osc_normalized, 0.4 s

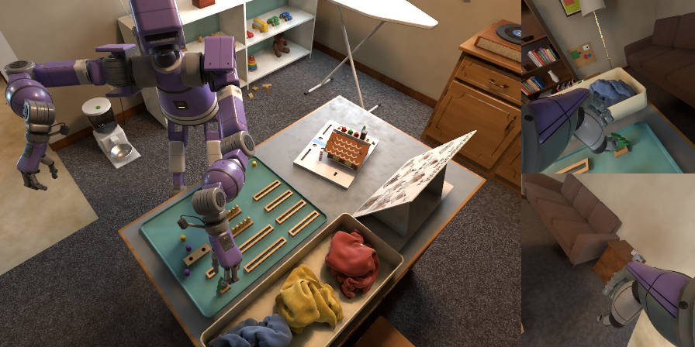R 458 -367 1002, 0 0 -100, 90 -43 0, 34, tips 15 22 125, 24 71 126, 6 71 125, -10 40 66. L 754 207 929, 19 -17 -97, -76 -65 -3, 28, tips 15 -25 125, 23 -68 126, 7 -68 125, -10 -40 66. Base. Camera 1143 317 1816, -65 1 -76, 1 100 -1

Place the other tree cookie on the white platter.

[0.000, 0.000, 0.000, 0.000, 0.000, 0.000, 0.30, 0.000, 0.000, 0.000, 0.000, 0.000, 0.000, 0.000, 0.000, 0.000, 0.000, 0.000, 0.000, -0.007, 0.006, -0.076, 0.000, 0.000, 0.000, 0.42, 0.000, 0.000, 0.000, 0.000, 0.000, 0.000, 0.000, 0.000, 0.000, 0.000, 0.000, 0.000, 0.000, 0.000, 0.000]
